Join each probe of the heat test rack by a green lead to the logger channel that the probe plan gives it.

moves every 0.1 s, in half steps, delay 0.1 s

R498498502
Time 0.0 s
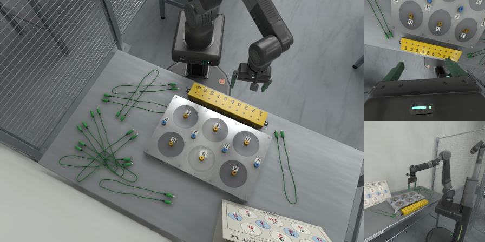C568 R563731380500600500401500514110e535633459

B500498495
B501493481
B502487464
B502482450
R496500501 B502479441
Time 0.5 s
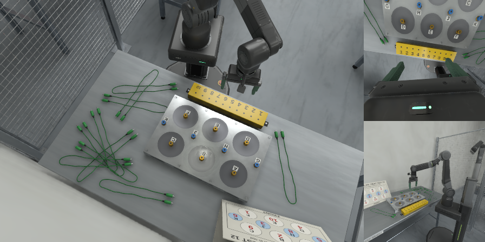C568 R550731378500600500402500522110e529633459

B502478437
B502479440
B502482449
B502487463
B501493481
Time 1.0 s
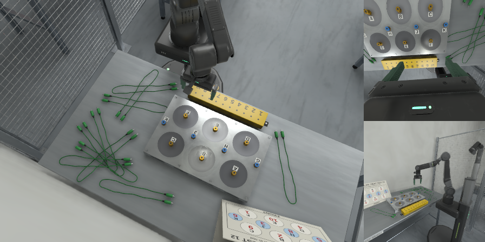C568 R510731376500600500410500543110e507633459

hold
hold
hold
hold
R496498506500500500460
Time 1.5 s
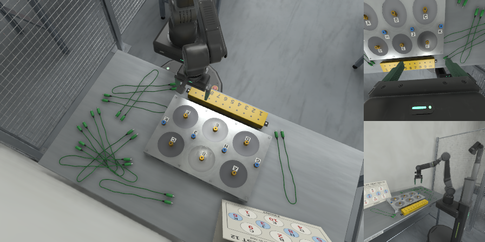C568 R509731376500600500410500544110e506633459

R483494525500502500460
R467490550500502500460
R451488577496498500460
R439490593491494500460
R435496599486488502460
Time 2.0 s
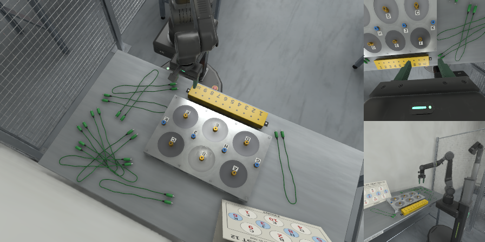C568 R499730391500600497410502543058e501629476

R434504597485482505460
R436514597485482507500
R437524594488484508500
R438540591493486508500
R442554587499488507500
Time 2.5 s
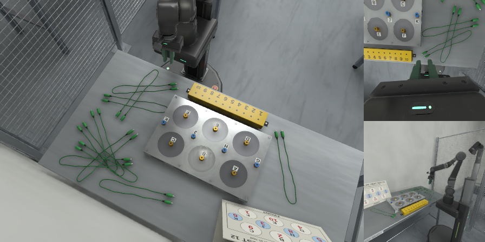C568 R483734415497599484404502529018e499629501

R449572577510488507500
R455586571518486507500
R463598558528482503500
R472606550535480500500
R480610539540484495500
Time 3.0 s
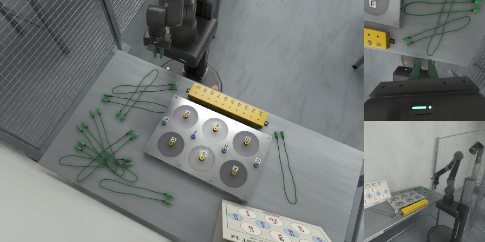C568 R471757436495600498401496514018e501629495

R486604533541488493500
R491584524536494493500
R496560515526500495500
R500540511518500496500
R501526506512500497500
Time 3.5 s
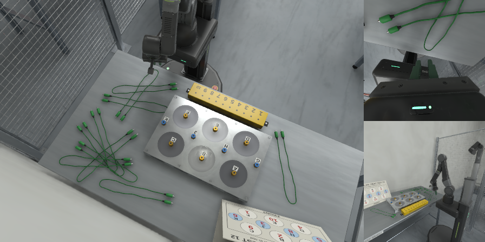C568 R468780442501595530400499506018e490636449

R500514504
R501506502502500499500
R501502502502500499500
hold
hold
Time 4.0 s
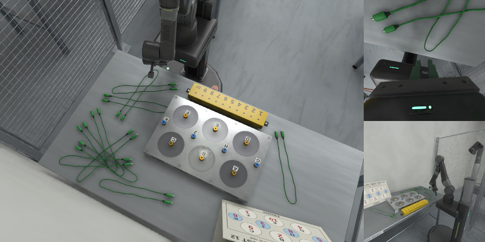C568 R468783443502594534400500506018e488640441

R500500500
hold
hold
R501500502
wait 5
R501498502
hold
hold
hold
R497508503500502500500
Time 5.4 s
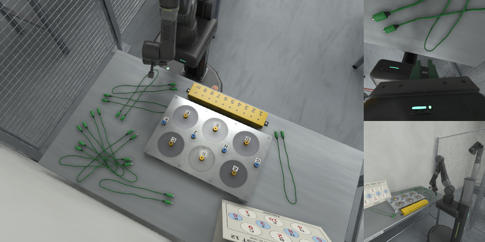C568 R468783443502594534400500506018e488640441

R496520506
R496532506500504500500
R495540504500508500500
R495544504
R497544503
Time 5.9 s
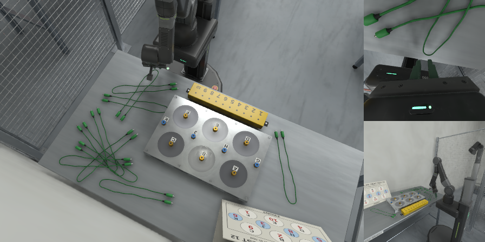C568 R467791444504594534401500511018e484645433

R501532502498502501500
R501518502
R501510502500500500500
R501508502
hold
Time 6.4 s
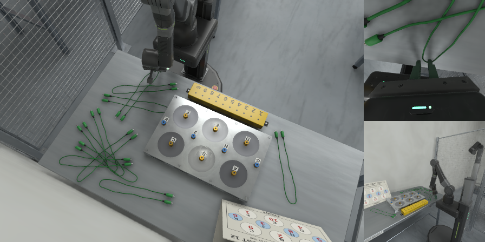C568 R467798444504594534401500511018e481652423

R501500502500500500482
hold
hold
hold
hold
hold
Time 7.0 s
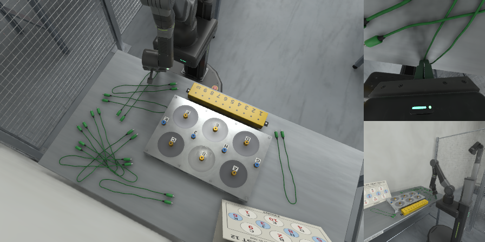C568 R467798444504594534401500511002e481652423

hold
R498492501
R498484501
R497468499
R494450496498500501500
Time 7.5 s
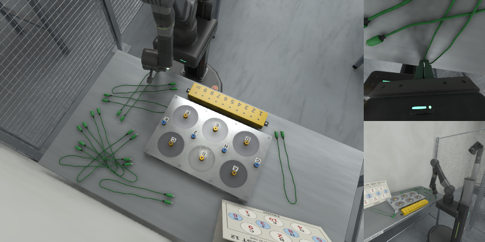C568 R467797444504594534401500511002e481651425

R483426486496500502500
R471410474494500501500
R461410463489500500500
R453414453487500501500
R446420448488500503500
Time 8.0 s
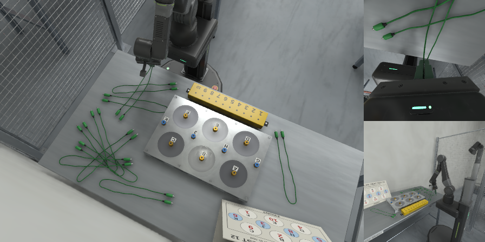C568 R461776439504596529401500511002e486637450

R443422446488500503500
R443422446486500502500
R443422446483500501500
R449418450484500503500
R456412456484500503500
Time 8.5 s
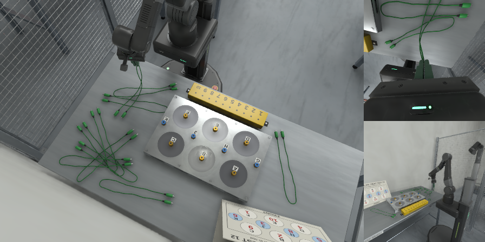C568 R445754424502599515401500511002e487632465

R464404464484500503500
R473400473486500502500
R483396481489500500500
R488392488494500501500
R492392493496500500500
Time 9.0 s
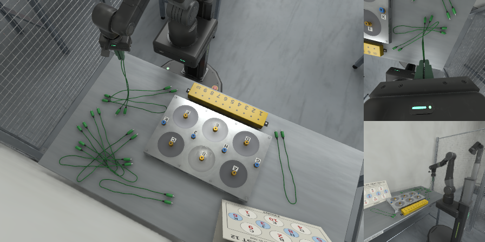C568 R436727415500600502401500511002e492630476

R496396495
R499404498
R500416500
R500430500
R500444500
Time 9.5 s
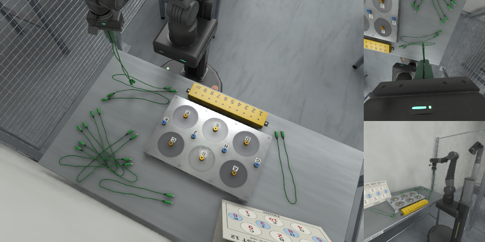C568 R435698414500600500401500511002e496629482

R502458499
R502470499
R500482500
R500490500
hold
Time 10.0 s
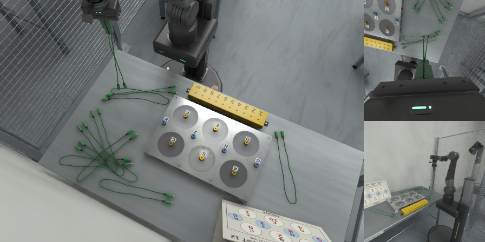C568 R435689414500600500401500511002e496629482

hold
hold
hold
R501498502
hold
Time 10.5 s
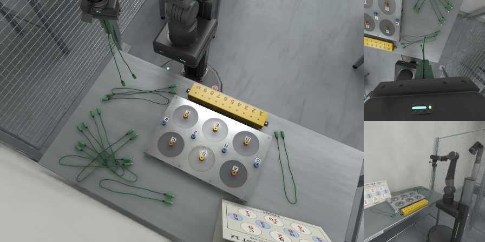C568 R435688413500600500401500511002e496629482

hold
hold
hold
hold
hold
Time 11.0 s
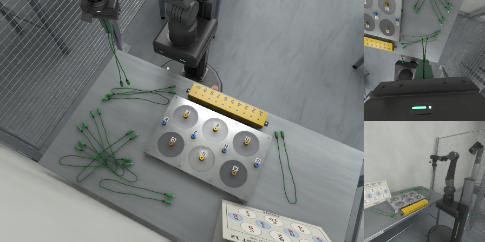C568 R435688414500600500401500511002e496629483

hold
hold
hold
hold
hold
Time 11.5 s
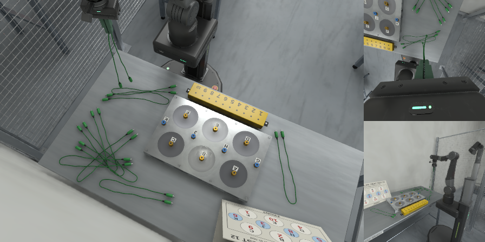C568 R435688414500600500401500511002e496629483

hold
hold
hold
hold
hold
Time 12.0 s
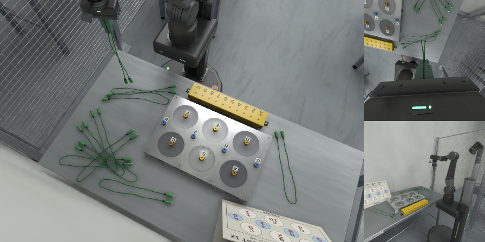C568 R435688414500600500401500511002e496629483

hold
hold
hold
hold
hold
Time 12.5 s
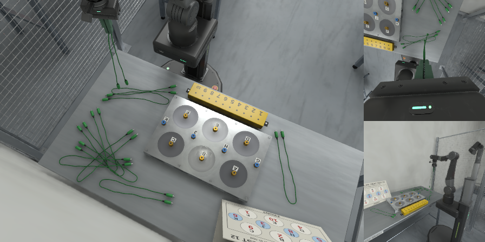C568 R435688414500600500401500511002e496629483

hold
hold
hold
hold
hold
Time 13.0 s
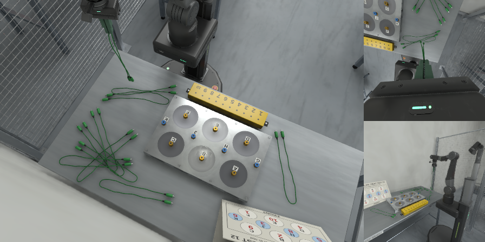C568 R435688414500600500401500511002e496629483

hold
hold
hold
hold
hold
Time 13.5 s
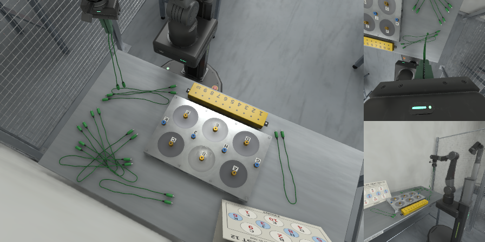C568 R435688414500600500401500511002e496629483

hold
hold
hold
hold
hold
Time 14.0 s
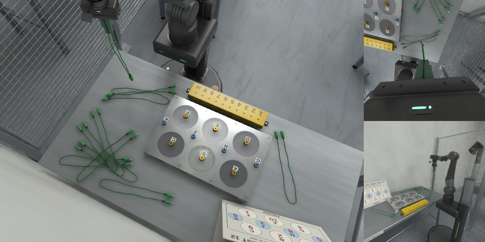C568 R435688414500600500401500511002e496629483

hold
hold
hold
hold
hold
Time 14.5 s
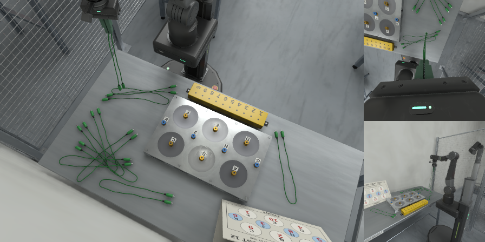C568 R435688414500600500401500511002e496629483

hold
hold
hold
hold
hold
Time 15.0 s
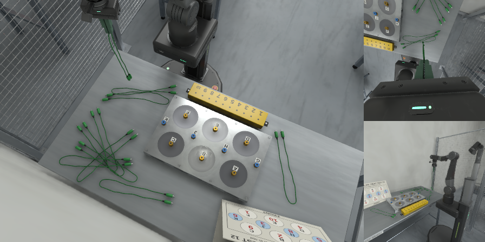C568 R435688414500600500401500511002e496629483

hold
hold
hold
hold
hold
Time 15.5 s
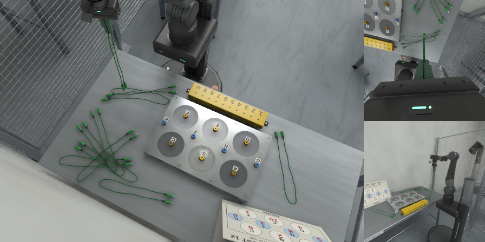C568 R435688414500600500401500511002e496629483

hold
hold
hold
hold
hold
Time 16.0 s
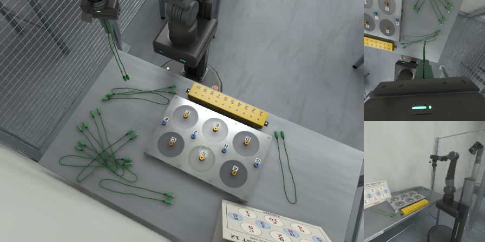C568 R435688414500600500401500511002e496629483

hold
hold
hold
hold
hold
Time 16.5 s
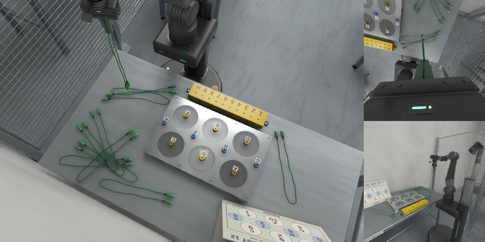C568 R435688414500600500401500511002e496629483

hold
hold
hold
hold
hold
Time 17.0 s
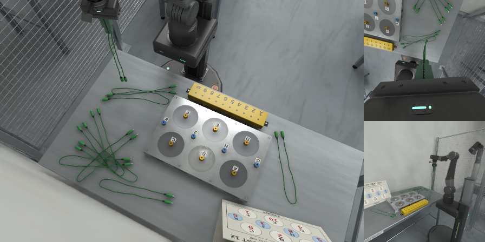C568 R435688414500600500401500511002e496629483

hold
hold
hold
hold
hold
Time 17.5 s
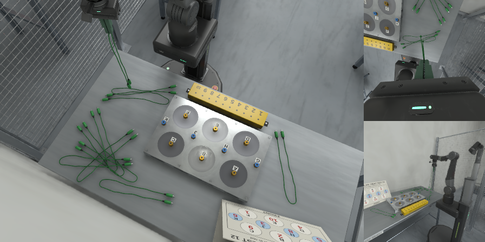C568 R435688414500600500401500511002e496629483

hold
hold
hold
hold
hold
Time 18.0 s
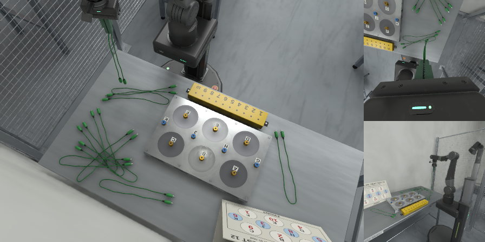C568 R435688414500600500401500511002e496629483

hold
hold
hold
hold
hold
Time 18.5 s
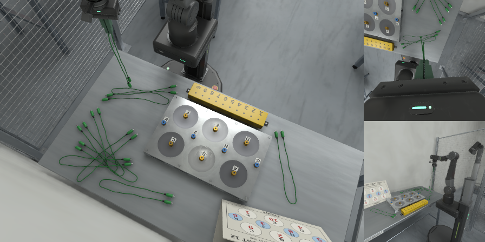C568 R435688414500600500401500511002e496629483

hold
hold
hold
hold
hold
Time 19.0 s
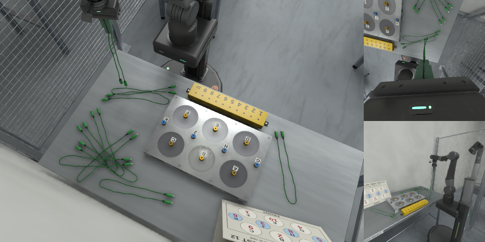C568 R435688414500600500401500511002e496629483

hold
hold
hold
hold
hold
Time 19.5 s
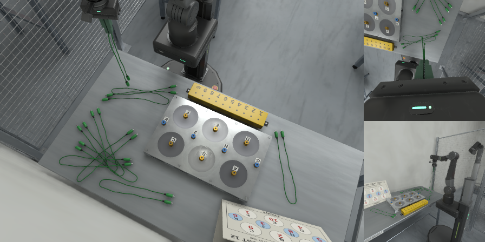C568 R435688414500600500401500511002e496629483

hold
hold
hold
hold
hold
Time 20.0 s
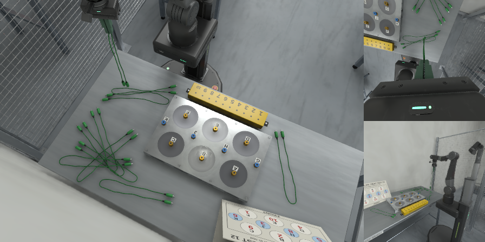C568 R435688414500600500401500511002e496629483

hold
hold
hold
hold
hold
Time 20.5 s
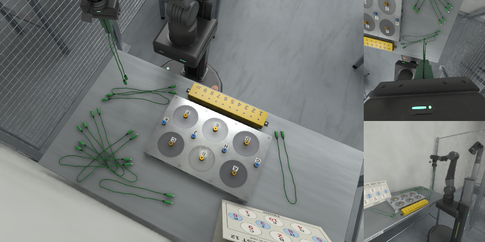C568 R435688414500600500401500511002e496629483

hold
hold
hold
hold
hold
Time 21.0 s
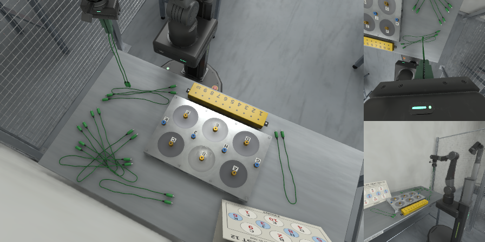C568 R435688414500600500401500511002e496629483

R496504511
R491510524500504500500
R484516542500512500500
R477522556501520502500
R473528567501528502500
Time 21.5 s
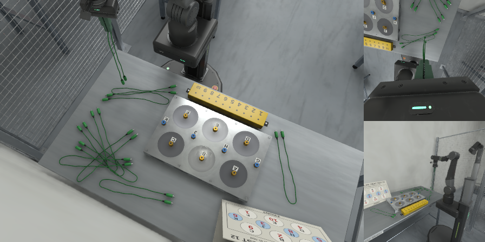C568 R432691419501600500401501515002e497629484

R469534573500536500500
R469538573500542500500
R471540572501542502500
R474548569501540502500
R480554559500540500500
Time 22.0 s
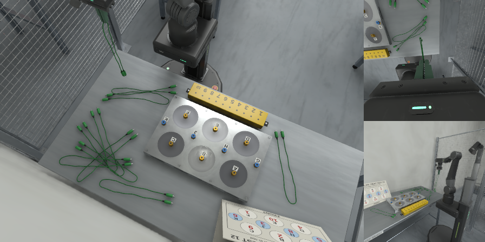C568 R424700438500600499412500548002e500629489

R499560527502540499500
R517562490503540501500
R534554459501536502500
R544542441500530500500
R549538432500518500500
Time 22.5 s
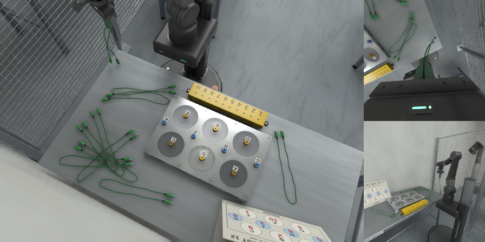C568 R425717441500600500436500577002e500629488

R552538426498508501500
R552538424
R552542426
R551546427499500498500
R550550430
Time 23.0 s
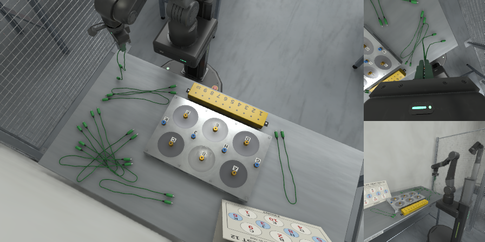C568 R439728422499600501444499583002e496629482

R547554433
R546558436
R544562437
R541566440
R539570445
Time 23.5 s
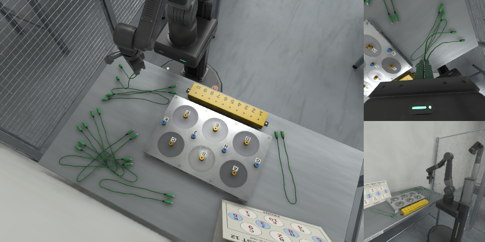C568 R452744403500600501444499583002e492631466

R536574449
R533580452
R531582456
R527586462
R522588471
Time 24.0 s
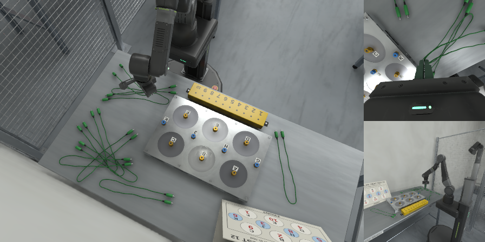C568 R462768388500600501444499583002e490641439

R516592477
R512592484
R509578490
R505560496
R502544499
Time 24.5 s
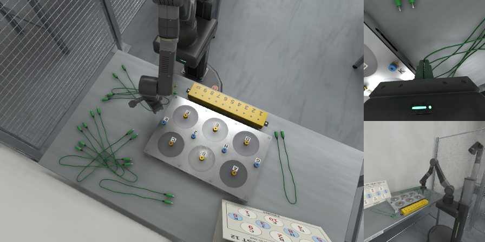C568 R466790382500600501444499583002e489651422

R501532502
R501518502
R501510502
hold
hold
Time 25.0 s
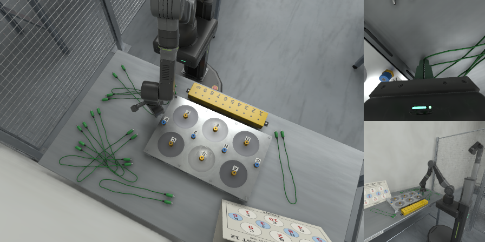C568 R466798382500600500444500583002e488656416

R499502503
hold
R501500502500500500523
hold
hold
hold
